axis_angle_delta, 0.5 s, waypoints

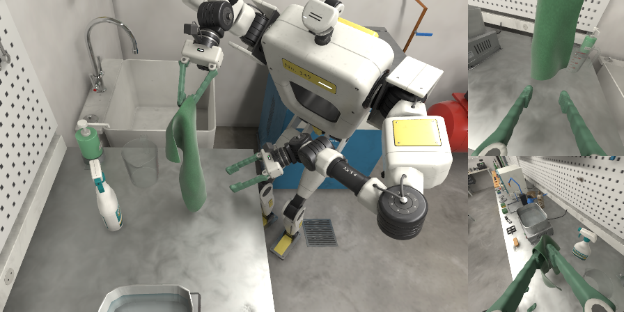R 613 -97 437, 75 32 -58, 39 -92 0, 2. L 500 -2 120, 69 -53 -49, -61 -79 0, 60. Camera 1050 402 969, -54 -41 -73, -66 74 8

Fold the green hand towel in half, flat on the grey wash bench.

right position: 0.7 0.0 0.1; rotation: -0.20 0.49 -0.85 3.2; gripper: 0.0
left position: 0.6 -0.7 0.0; rotation: -0.14 -0.11 0.98 3.8
